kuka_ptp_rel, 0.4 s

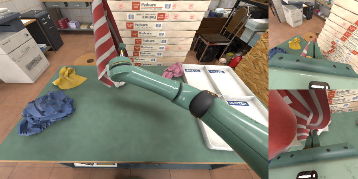R joints 68 1 -69 87 39 -95 90, 601 78 1036, 80 17 -57, 20 -98 0, 2. L joints 139 6 -108 77 110 -121 134, 598 107 1368, 75 51 -42, 56 -83 0, 2. Torso joints 347. Base. Head 0 48. Camera 142 0 1382, 67 0 -74, 0 -100 0

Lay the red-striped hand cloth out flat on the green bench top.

R: PTP_REL {A1 -6.71, A2 -3.19, A3 8.26, A4 -1.21, A5 -5.65, A6 -0.19, A7 -7.91}
R: GRIP(5.0)
L: PTP_REL {A1 -2.17, A2 0.08, A3 -1.11, A4 1.34, A5 -1.45, A6 1.19, A7 1.47}
L: GRIP(1.2)
SET_torso({t1 19.1})
